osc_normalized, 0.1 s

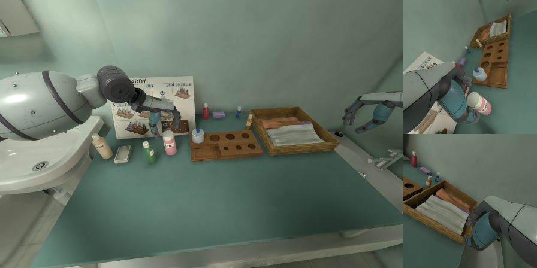R 616 -639 188, 5 0 -100, 100 0 5, 26, tips 22 35 153, 30 81 154, 6 82 155. L 721 90 141, 0 0 -100, -64 77 0, 72, tips 21 -11 153, 30 -104 154, 6 -104 154. Base. Head -6 41. Camera 240 -9 527, 75 -7 -66, -10 -100 0

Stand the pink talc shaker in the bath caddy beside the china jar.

[0.000, 0.000, 0.000, 0.000, 0.000, 0.000, 0.55, 0.000, 0.000, 0.000, 0.000, 0.000, 0.000, 0.000, 0.000, 0.000, 0.002, 0.001, -0.046, 0.000, 0.000, 0.000, -0.23, 0.000, 0.000, 0.000, 0.000, 0.000, 0.000, 0.000, 0.000, 0.000, 0.000, 0.000, 0.000, 0.000, 0.000]
